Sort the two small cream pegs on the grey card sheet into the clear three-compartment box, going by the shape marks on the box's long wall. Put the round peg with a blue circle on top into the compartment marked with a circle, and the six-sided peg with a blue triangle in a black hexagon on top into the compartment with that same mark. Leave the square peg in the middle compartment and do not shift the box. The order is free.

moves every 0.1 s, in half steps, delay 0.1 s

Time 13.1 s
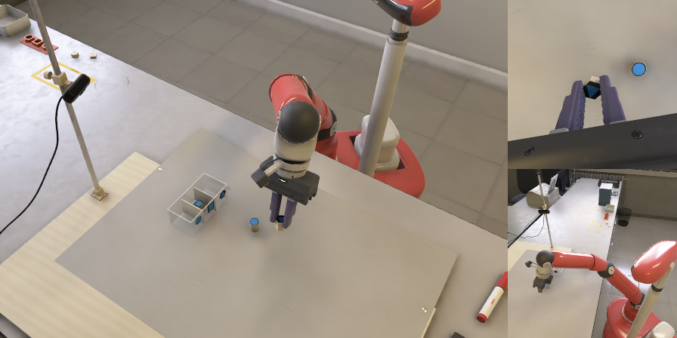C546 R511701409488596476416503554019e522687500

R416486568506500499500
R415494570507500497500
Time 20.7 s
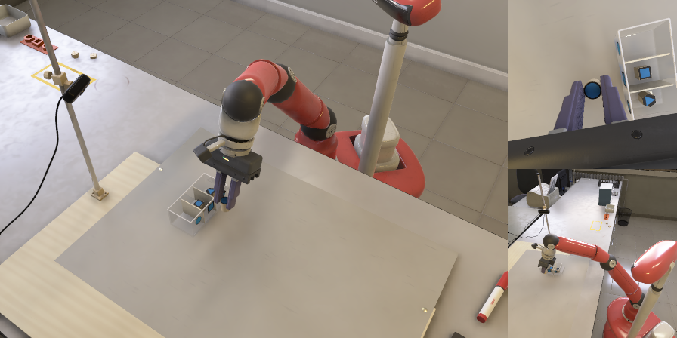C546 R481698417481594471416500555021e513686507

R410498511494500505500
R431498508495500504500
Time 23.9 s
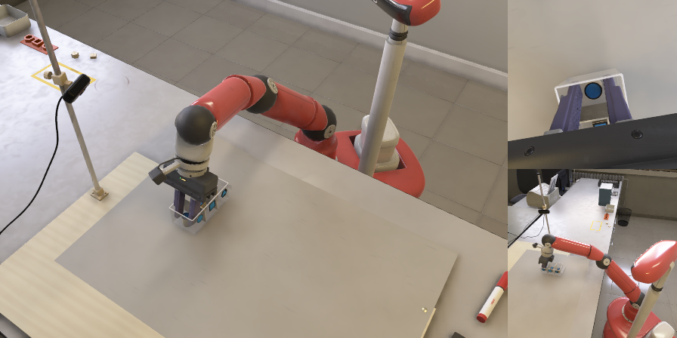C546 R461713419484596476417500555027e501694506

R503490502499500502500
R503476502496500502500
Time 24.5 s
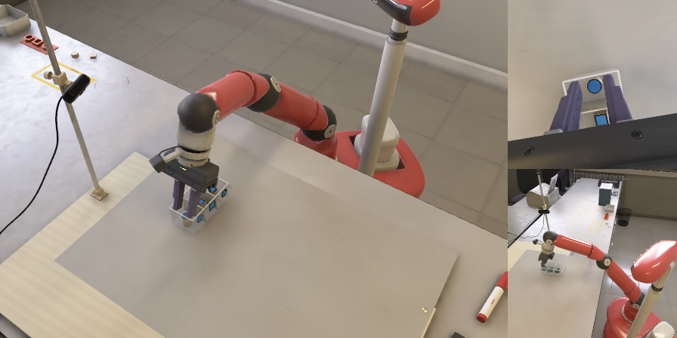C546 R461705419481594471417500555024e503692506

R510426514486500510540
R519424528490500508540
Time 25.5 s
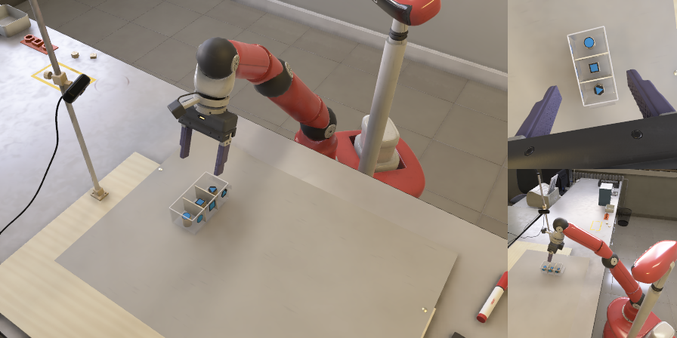C546 R471685433481594472417500555080e511685511

hold
hold
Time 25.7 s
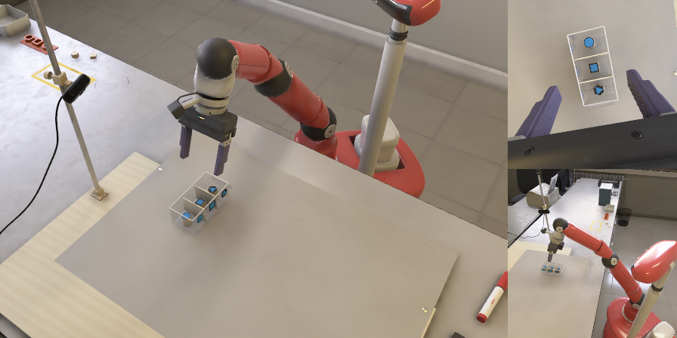C546 R471685433481594472417500555080e511685511

hold
hold
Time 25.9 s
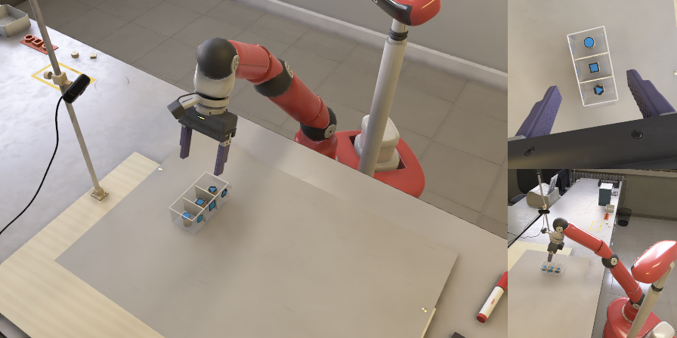C546 R471685433481594472417500555080e511685511

hold
hold
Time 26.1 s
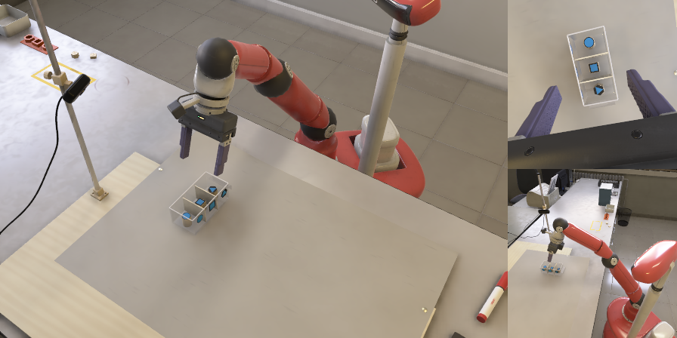C546 R471685433481594472417500555080e511685511

hold
hold
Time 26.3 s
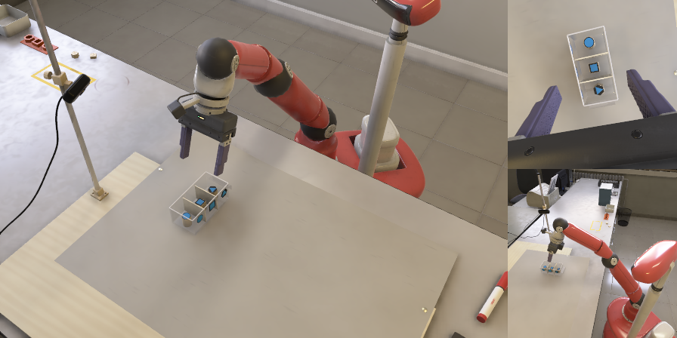C546 R471685433481594472417500555080e511685511

done
